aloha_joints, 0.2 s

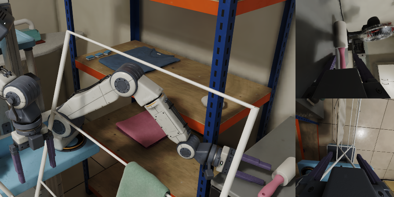R joints -30 -9 114 0 75 30, 518 -45 115, 0 0 -100, 0 -100 0, 80. L joints 25 44 96 -3 -43 89, 923 480 43, 91 39 -14, 15 1 99, 58. Torso joints 519. Camera 1212 -302 717, -63 61 -48, 69 72 1
[0.440, 0.773, 1.682, -0.045, -0.744, 1.547, 0.72, -0.531, -0.152, 1.985, 0.000, 1.309, 0.531, 1.00, 0.519]

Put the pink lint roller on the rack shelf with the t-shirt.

[0.444, 0.835, 1.553, -0.110, -0.682, 1.599, 0.72, -0.531, -0.152, 1.985, 0.000, 1.308, 0.531, 1.00, 0.519]
